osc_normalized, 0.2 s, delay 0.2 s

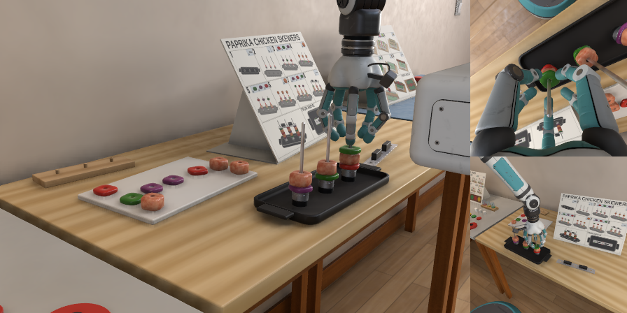R 437 -241 100, 0 0 -100, 100 10 0, 46, tips 0 -31 147, 30 -10 146, 18 25 147, -18 25 146, -30 -9 147. Base. Camera 17 628 334, 61 -74 -29, -77 -63 0

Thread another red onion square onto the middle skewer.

[0.071, 0.074, 0.175, -0.003, -0.005, 0.034, 0.42, 0.000, 0.000, 0.000, 0.000, 0.000, 0.000, 0.000, 0.000, 0.000, 0.000, 0.000, 0.000, 0.000, 0.000, 0.000, 0.000, 0.000, 0.000]
